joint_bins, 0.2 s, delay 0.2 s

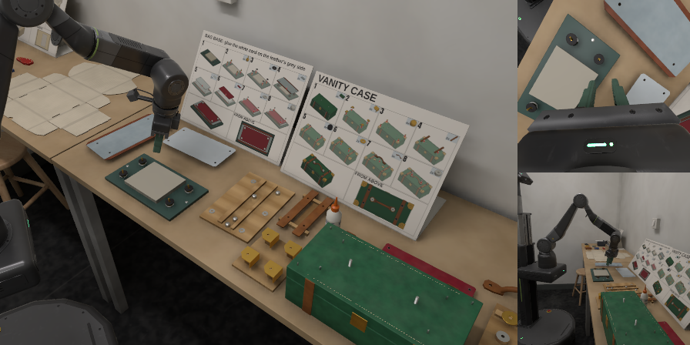R joints -12 46 77 15 68 31, 555 99 79, -22 20 -95, 45 89 9, 30. Torso joints 426. Base. Camera 312 -955 834, 37 68 -64, 88 -48 0

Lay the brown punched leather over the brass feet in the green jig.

131 129 128 160 130 71 69 128 128 128 128
